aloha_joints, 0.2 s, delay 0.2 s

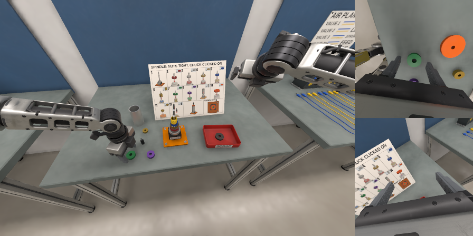R joints 89 57 -83 115 44 -83 -104, 548 -278 285, 73 -23 -65, -30 -95 0, 110. L joints 90 49 -121 113 77 -62 147, 372 210 30, 0 0 -100, 98 -19 0, 66. Torso joints 485. Base. Head 0 46. Camera 120 0 509, 70 0 -72, 0 -100 0
[1.578, 0.849, -2.119, 1.972, 1.346, -1.078, 2.561, 0.60, 1.555, 1.001, -1.444, 2.009, 0.773, -1.447, -1.821, 1.00, 0.485, 0.000, 0.000, 0.000, -0.001, 0.802]

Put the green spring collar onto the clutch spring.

[1.541, 0.835, -2.125, 1.952, 1.307, -1.050, 2.576, 0.60, 1.555, 1.001, -1.444, 2.010, 0.773, -1.447, -1.821, 1.00, 0.485, 0.000, 0.000, 0.000, -0.002, 0.801]
